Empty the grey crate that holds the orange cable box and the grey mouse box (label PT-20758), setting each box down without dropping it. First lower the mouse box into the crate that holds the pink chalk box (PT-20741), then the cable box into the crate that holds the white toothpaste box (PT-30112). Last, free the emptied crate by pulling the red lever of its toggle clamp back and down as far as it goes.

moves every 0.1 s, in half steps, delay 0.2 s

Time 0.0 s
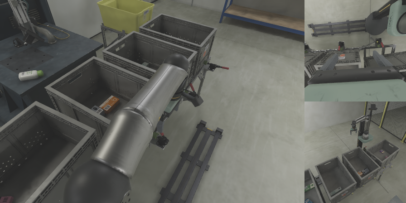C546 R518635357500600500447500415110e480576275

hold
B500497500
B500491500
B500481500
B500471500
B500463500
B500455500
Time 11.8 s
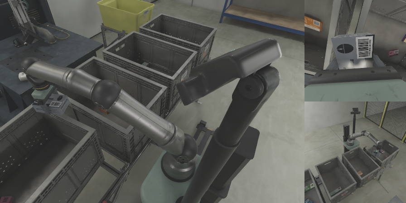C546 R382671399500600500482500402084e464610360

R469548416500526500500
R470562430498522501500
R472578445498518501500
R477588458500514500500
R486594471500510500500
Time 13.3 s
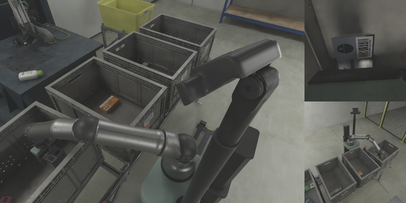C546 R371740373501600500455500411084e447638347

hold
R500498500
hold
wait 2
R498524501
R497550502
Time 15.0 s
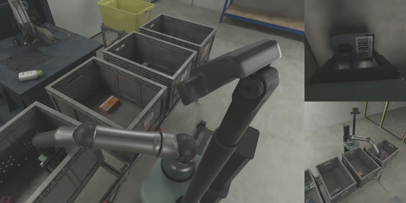C546 R372757373500600500455500411110e444649349

hold
R500470500
R501438502
R501412502500506500500
R499400503500512500500e520440487
R501392502500518500500e521442484
R502394499499524498500
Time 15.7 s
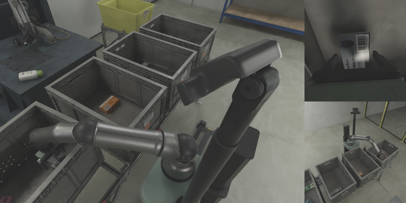C546 R372745374500600500454500411110e446641348

R501396497499526498500
R500396500500526500500
R503396501500526500500
R505396504500528500500
R508396514500530500500
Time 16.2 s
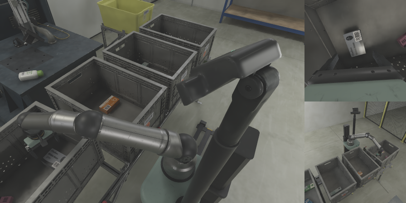C546 R372713374499600500433500425110e454623345

R510400526499532498500
R517406543499534498500
R527414556500536500500
R539428570500536500500e521470518
R548444581499534498500
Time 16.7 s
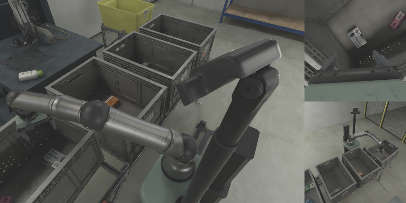C546 R375685381500600500414500449110e460614348

R551464588499532498500
R554480593500530500500
R553494594500528500500
R548504595500526500500
R545504594502526499500
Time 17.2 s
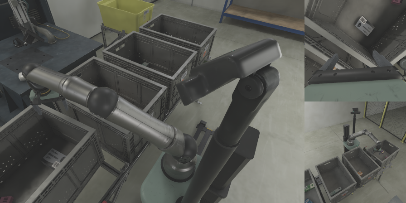C546 R388674402500600500403500476110e464608355

R545502594502526499500
R549502596500526500500e501510543
R550502598500526500500
R549498596500526500500
R549498596500528500500
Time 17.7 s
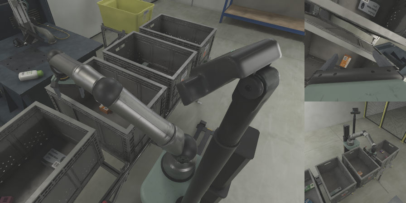C546 R402675431500600500400500504110e466609369

R549506596500528500500
R546512595500526500500
R549522592500524500500
R551532588500524500500
R547546588503522501500
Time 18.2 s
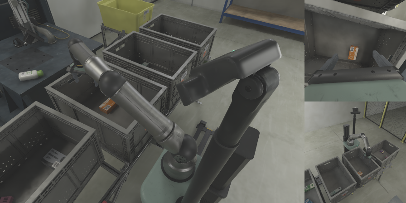C546 R416676458500600500404500529110e468615386

R542558587503520501500
R533572571500518500500e498554554
R525584557500516500500e494554542
R515594540500512500500e492550532
R511598528500508500500
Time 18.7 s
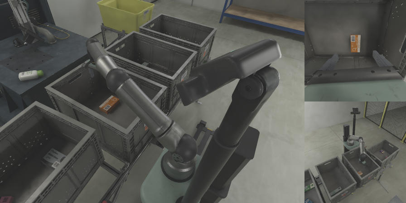C546 R427690479500600500411500546110e469625399

R509604516
R506606506501502502500
R503604505
R501596506
R500572504
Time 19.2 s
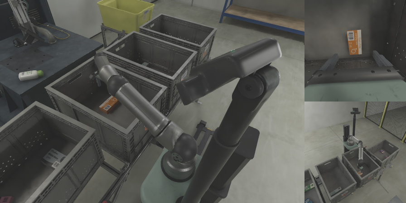C546 R430721486500600500415500552110e466641407

R500544500
R499520498
hold
hold
R500500500
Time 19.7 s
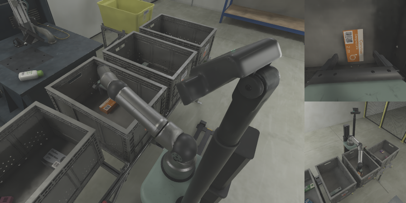C546 R430735486500600500415500552110e466647408

R500504500
R499522498
R500542496
R501558493
R502564492502500499500e487538498
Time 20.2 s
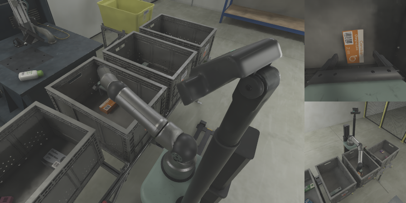C546 R430738486500600500415500552110e465648408

R502560495
R501550497
R503538501
R503528501
R500514500
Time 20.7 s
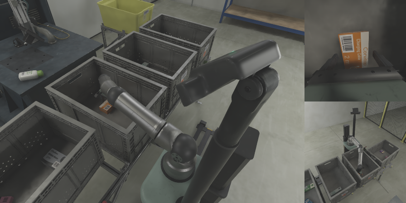C546 R430754485500600501415500552110e464658409

hold
hold
R500500500500500500461
hold
hold
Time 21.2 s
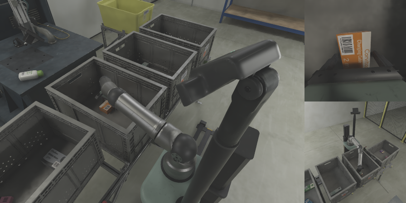C546 R430756485500600501415500552108e464659409

hold
R500496500
R500476500
R499452498
R502432499
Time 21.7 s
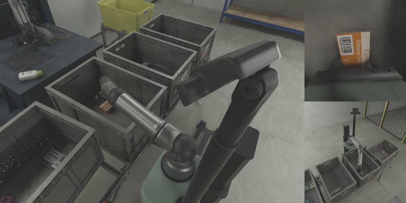C546 R431754485500600501415500552074e464657409

R503420501
R505414497
R509414491
R512410489
R514408488e504440475
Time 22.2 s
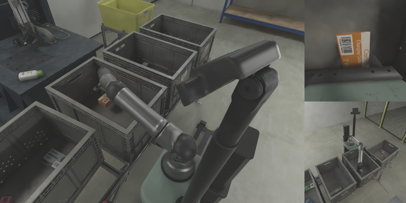C546 R431735484500600501415500552074e464646406

R516404487e506442474
R518404488
R523406487
R524406486
R525406484
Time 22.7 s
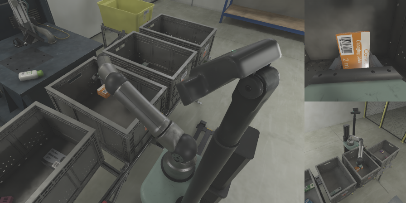C546 R436709481500600501415499552074e467629399

R527404483
R525406484
R519414485
R513432490e514478488
R509450495e508488493
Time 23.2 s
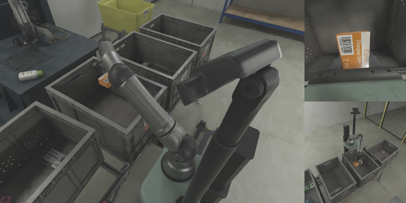C546 R443681476500600501415499552074e475611391

R503474498e503494498
R503490501
hold
hold
hold
B500497500
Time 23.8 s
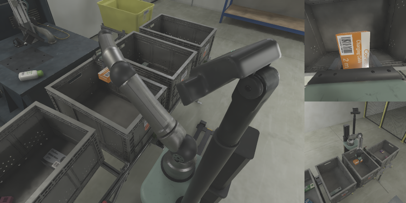C546 R444674475500600501415500552074e476609390

B500491500
B500483500
B500476500
B499469500
B499463499
B501457499
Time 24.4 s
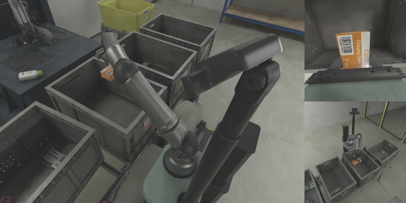C546 R449674482500600501415500552074e482609399

B500452500
B499447500
B500443500
B500439499
B500436499
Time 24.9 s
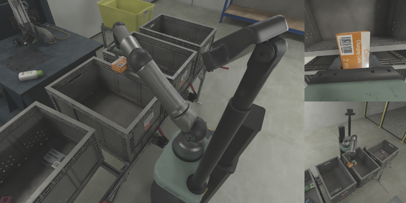C546 R462674502500600501415500553074e493609417

B500433499
B500431500
B500430500
B500429499
B500430499
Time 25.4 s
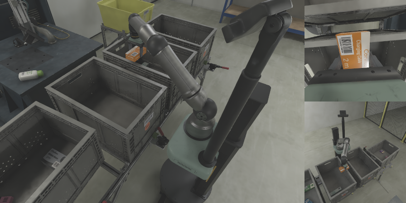C546 R483674536500600501415500553074e516609454

B500431500
B501432500
B501434499
B500437499
B500441500
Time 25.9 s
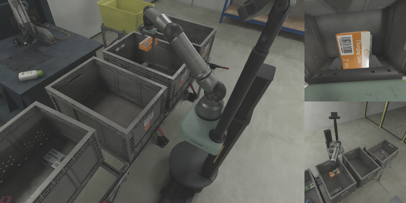C546 R502674566500600501415500553074e533609481

B500445500
B500449499
B500454499
B500460500
B501467500
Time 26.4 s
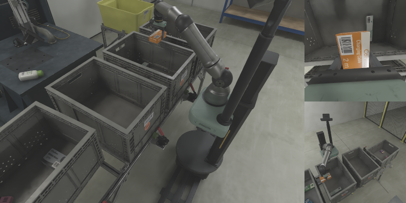C546 R521674596500600500415500553074e553609512

B501473500
B499479500
B499486500
B501494500
hold
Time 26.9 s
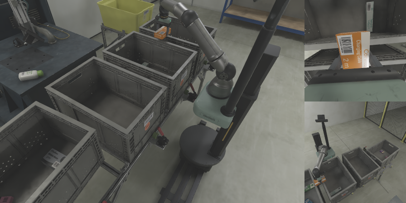C546 R529674608500600500415500553074e560609523

hold
hold
hold
R497500474
R493500447
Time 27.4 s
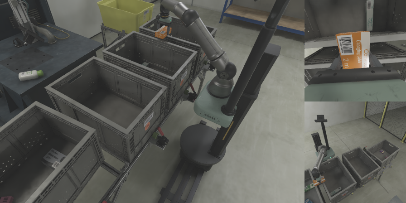C546 R529674610500600501415500553074e560609524

R487502420
R486504405
R483500400
R483500404
R484510406
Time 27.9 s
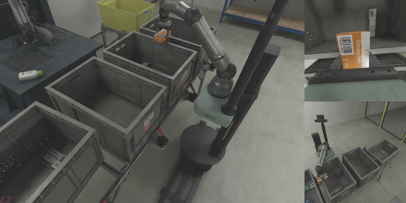C546 R527675594500600501415499553074e561601511

R485524408e512478439
R488552433e495496459
R489582460e480514484
R496598484e470524503
R503600496e467530514
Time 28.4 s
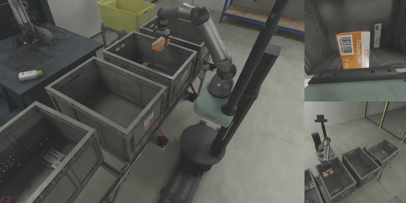C546 R522684568500600501415500553074e563595493

R505600504e464534522
R503598505e464538525
R500598504e463542528
R497600504500498500500e464546529
R497600502e464550529
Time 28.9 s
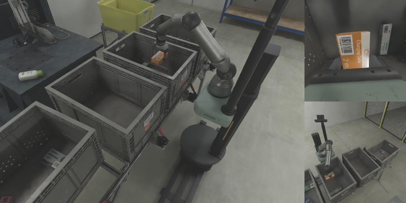C546 R523709568500600500415500553074e555603498

R496596497e467550527
R496590497e472548527
R501580502e476544527
R501560502e484534520
R500536500e492520514
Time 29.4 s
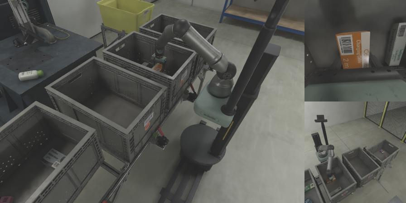C546 R522736568501600500415500552074e545616505

R502518499e497510506
Re499502503
hold
hold
R499520498
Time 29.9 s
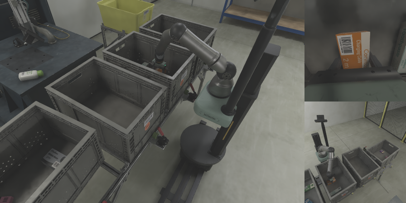C546 R522746568500600500415500552074e543622509

R499540498
R501544497
R502538499
R502528499
R502518499
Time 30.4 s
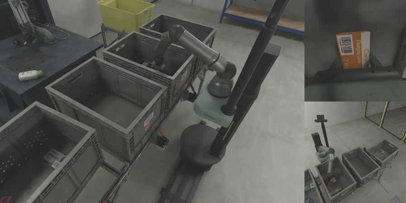C546 R522753568500600500415500552074e541626511

R501508497
R501508497498500501536
hold
R500504500
hold
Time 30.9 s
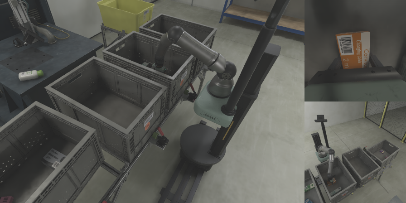C546 R523757567500600500415500552107e540628513

hold
hold
R501472502
R503442501
R503416498500496500500
R502400499502490499500e525440459
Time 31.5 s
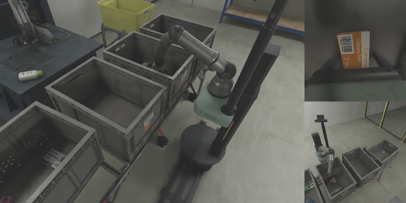C546 R523751568500600500415500552110e542624511

R501390497502484499500
R497390495501480497500
R500392491501476497500
R499394482502474499500
R500398470502474499500
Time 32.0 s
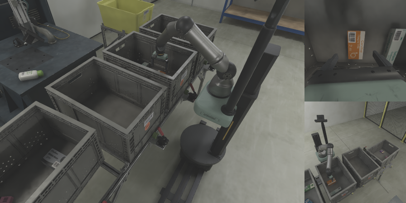C546 R523725567500600501409500540110e549610503

R498404460503472498500
R500406452503470498500
R503410443502470499460e563450453
R503418432502470499460
R503428418502470499462
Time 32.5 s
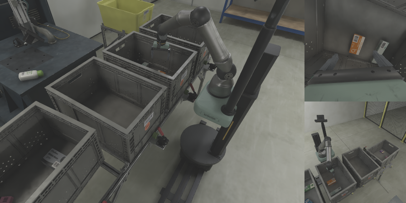C546 R523697556500600504401499514110e565593491

R501444408502470499500
R497458401502470499500
R494468396502472499500
R498476394502474499500
R499486391502476499500
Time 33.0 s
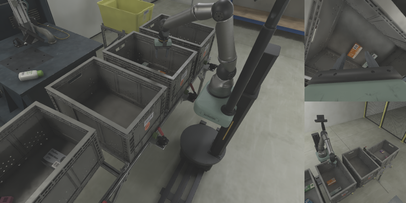C546 R523680532498600506401499485060e587581480

R496492390502476499500
R496498390500478500500
R499502391500478500500
R500502390501478502500
R500500390501478502500
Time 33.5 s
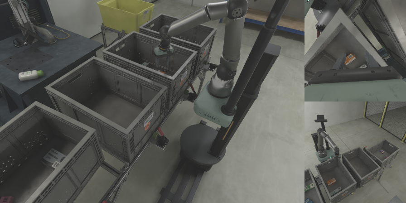C546 R522678498497600508408500461060e603576478

R497498392501478502500
R495500393500478500500
R497500392502478499500
R500498393501478502500
R504498392501478502500
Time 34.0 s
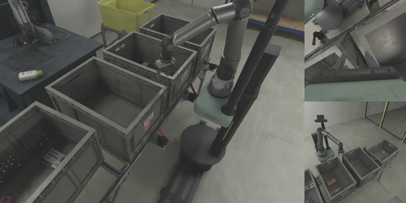C546 R522677468494599509418500442060e604576474

R504498392501478502500e496506463
R500498390500478500500
R498502389500478500500
R495514393501478502500
R498530398501478502500
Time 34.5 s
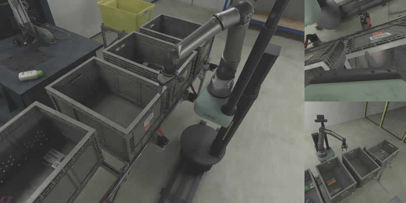C546 R522677438491599509433500426060e602578464

R499550409499480503500
R498568423499484503500
R498586446500490500500
R499598469500494500500
R499600487498496501500
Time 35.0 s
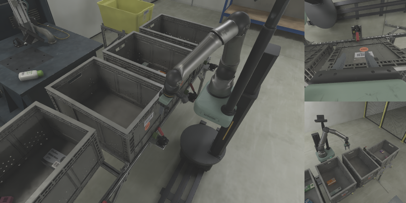C546 R522693415489599508446501416060e594585448

R503592494e471532457
R503572501
R501548502
R499522503
R500506500
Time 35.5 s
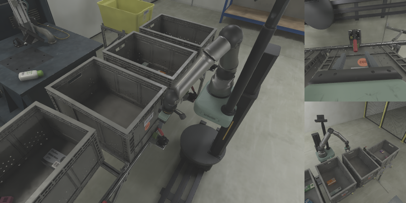C546 R522714413488599508447500415060e587592439

hold
hold
R497524502
R492550502
R488566502
R487570505
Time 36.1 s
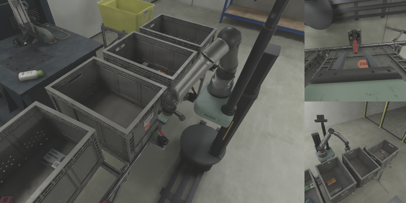C546 R522719413488599507447500415060e583596435

R488568507
R492558507
R496544505
R497532502
R497518502
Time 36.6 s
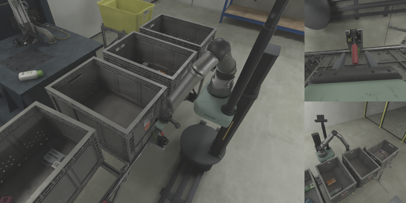C546 R519737414488599508447500415060e574606430

hold
hold
R502498499500500500460
R500500500500500500460
R500500500500500500460
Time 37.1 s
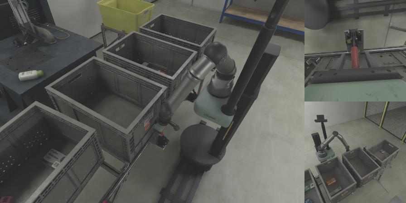C546 R518740415488599507447500415054e573607429

R500500500500500500490
R501498497
R506494494
R516490489500500500494
R530484481
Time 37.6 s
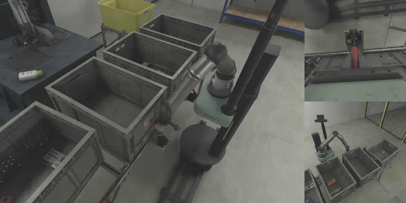C546 R518740415488599508447500415018e574607429

R544480473
R550484470497500495505
R553490468500502496504
R555498467
R558506465
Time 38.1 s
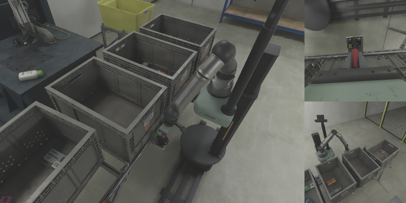C546 R527736409486599509447500415018e583604426

R557516466
R556524464
R551532465
R549540466
R546546467
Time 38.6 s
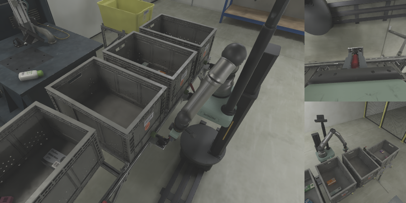C546 R539738401485598509447500415018e591605420

R535548476
R527550483
R522554486
R516552491
R509548495
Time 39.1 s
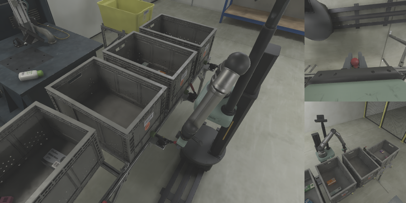C546 R549750395487599509447500415018e593612413

R503540498
R498530501
R497518502
R495510503
hold
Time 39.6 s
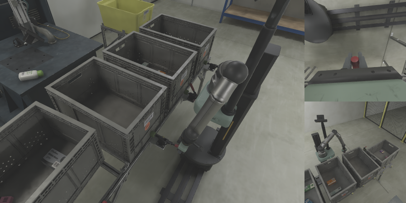C546 R551758394487599508447500415018e592618409

hold
R495510503498500497540
R495510503498500497540
R497506502499500498524
hold
R500486500
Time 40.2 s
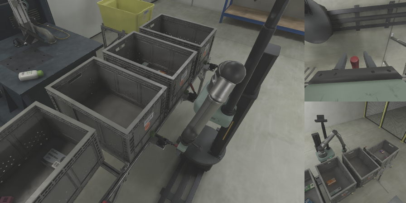C546 R550759395488599508447500415058e589618409

R500464500
R502438499499500498540
R499416498499500498540
R500404500500500500520e523432554
R504406500e521436557
